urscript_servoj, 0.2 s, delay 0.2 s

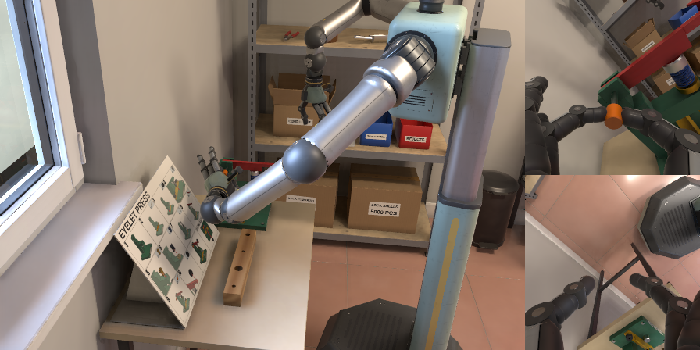R joints 98 51 -116 120 -71 -5 3, 431 -249 203, 0 0 -100, -90 44 0, 39, tips 0 -29 145, 23 102 129, 0 27 147, -23 102 129. L joints 44 54 -89 70 22 58 110, 572 209 189, 31 -95 -2, -67 -21 -71, 12, tips 0 17 129, 23 -78 145, 0 -12 131, -23 -84 143. Torso joints 824. Base. Camera -59 1522 944, 32 -83 -47, -93 -37 1
servoj([1.7159, 0.8856, -2.0190, 2.0982, -1.2355, -0.0854, 0.0585]) # right
rq_move(177) # right
set_thumb([0.000, -0.029, 0.145]) # right
set_index([0.023, 0.102, 0.129]) # right
set_middle([0.000, 0.027, 0.147]) # right
set_ring([-0.023, 0.102, 0.129]) # right
servoj([0.7609, 0.9349, -1.5522, 1.2142, 0.3920, 1.0159, 1.9188]) # left
rq_move(231) # left
set_thumb([0.000, 0.017, 0.129]) # left
set_index([0.023, -0.078, 0.145]) # left
set_middle([0.000, -0.012, 0.131]) # left
set_ring([-0.023, -0.084, 0.143]) # left
set_torso([0.824])
set_base([0.000, 0.000, 0.0000])

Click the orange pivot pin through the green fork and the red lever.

servoj([1.7159, 0.8863, -2.0191, 2.0976, -1.2352, -0.0850, 0.0574]) # right
set_middle([0.000, 0.028, 0.146]) # right
set_ring([-0.023, 0.103, 0.129]) # right
servoj([0.7741, 0.9169, -1.5609, 1.2313, 0.3738, 0.9808, 1.9038]) # left
rq_move(255) # left
set_thumb([0.000, 0.002, 0.119]) # left
set_middle([0.000, 0.012, 0.113]) # left
set_ring([-0.023, -0.088, 0.141]) # left
set_base([0.000, 0.000, -0.0004])
